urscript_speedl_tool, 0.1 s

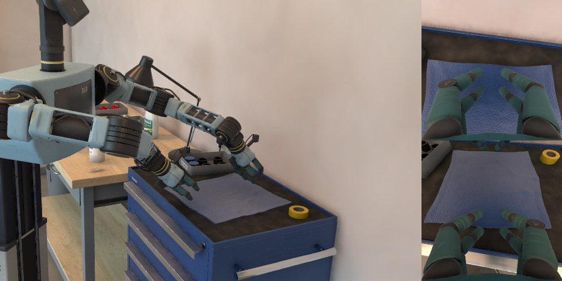R -40 644 1566, 58 69 44, 61 0 -79, 28, tips 19 -22 131, 19 22 131, -19 22 131, -19 -22 131. L 180 645 1736, 45 83 33, 60 0 -80, 29, tips 19 22 131, 19 -22 131, -19 -22 131, -19 21 131. Camera 707, 1 29 96, 100 -5 0

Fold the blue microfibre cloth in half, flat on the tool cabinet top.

speedl(in_tool([0.027, -0.046, 0.115, 0.05, 0.16, -0.04]), a=5) # right
rq_move(192) # right
set_thumb([0.000, 0.000, 0.000]) # right
set_index([0.000, 0.000, 0.000]) # right
set_middle([0.000, 0.000, 0.000]) # right
set_ring([0.000, 0.000, 0.000]) # right
speedl(in_tool([0.053, -0.018, 0.104, -0.04, -0.02, 0.02]), a=5) # left
rq_move(190) # left
set_thumb([0.000, 0.000, 0.000]) # left
set_index([0.000, 0.000, 0.000]) # left
set_middle([0.000, 0.000, 0.000]) # left
set_ring([0.000, 0.000, 0.000]) # left
